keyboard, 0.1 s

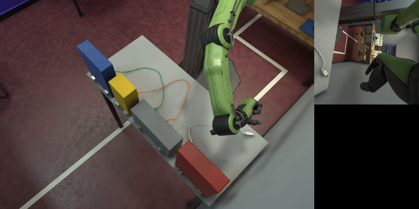R 359 819 340, 78 61 -12, 17 -2 99, 16, tips 15 25 125, 15 68 126, 7 43 74, -10 40 66. Camera 1029, -3 90 44, 100 3 0

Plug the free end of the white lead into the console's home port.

> f7 x1
